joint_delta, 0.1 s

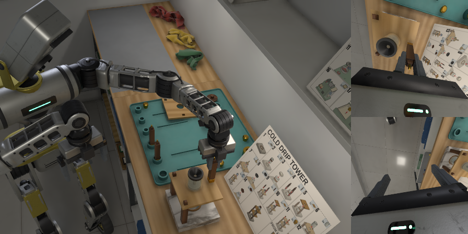R joints 105 11 -75 86 -76 109 -101, 403 4 361, 0 0 -100, 0 100 0, 110. L joints 90 42 -76 52 81 -102 -12, 567 382 242, 0 1 -100, 37 93 1, 19. Torso joints 437. Base. Camera 1059 -234 1205, -54 48 -69, 63 77 4

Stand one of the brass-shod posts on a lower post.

L495501501502499504501481 B500500500
